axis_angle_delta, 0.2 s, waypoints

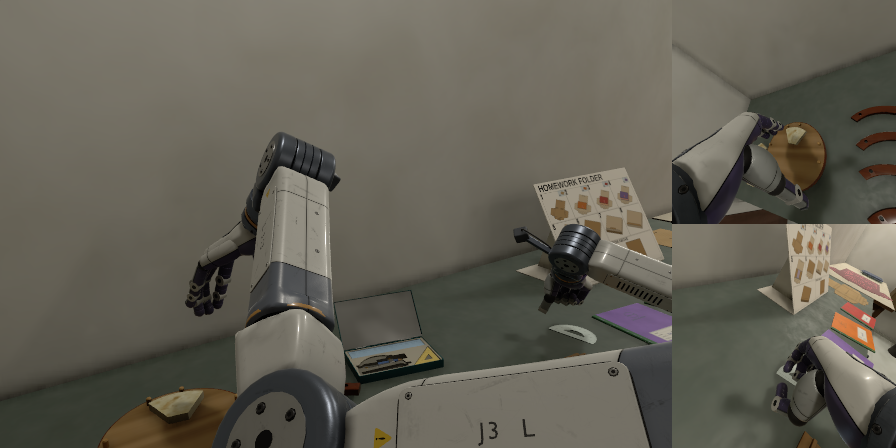R 335 -584 828, 30 -10 -95, -21 -98 4, 8, tips 18 31 106, 18 63 108, 6 43 74, -10 40 66, -21 39 60. L 649 6 1016, 0 0 -100, -100 0 0, 96, tips 15 12 123, 21 -106 124, 4 -106 125, -13 -107 122, -28 -104 102. Base. Camera 232 476 1296, 48 -84 -26, -87 -49 -4

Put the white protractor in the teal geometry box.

right position: -3.3 -2.6 -2.1; rotation: 0.25 -0.04 -0.97 7.2; gripper: 0.8; thumb: 0.0 0.0 0.0; index: -0.1 0.0 -0.1; middle: 0.0 0.0 0.0; ring: 0.0 0.0 0.0; little: 0.0 0.0 0.0
left position: 0.0 0.0 0.0
base: 0.0 0.0 0.0
